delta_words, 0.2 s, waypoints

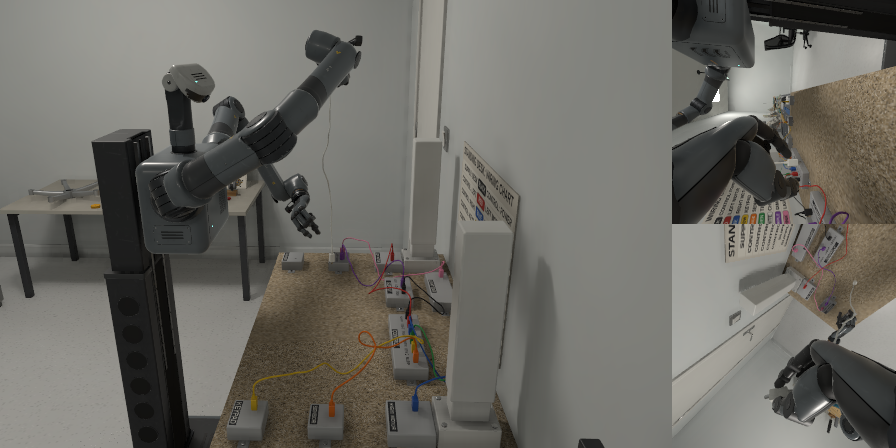R 20 81 1596, 12 -26 96, 13 96 24, 3, tips 15 32 123, 24 58 125, 6 45 63, -14 43 56. L -81 637 1708, 63 64 -44, 43 19 88, 16, tips 17 -24 124, 26 -69 125, 6 -43 75, -13 -40 67. Base. Camera 808, 0 34 94, 100 0 0

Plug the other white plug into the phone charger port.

R right 0 close 3t503509498i499490497m500500500r500500500 L right 9 down 5 near 15 cw 6 close 1t500500500i500500500m500500500r500500499 B500500500
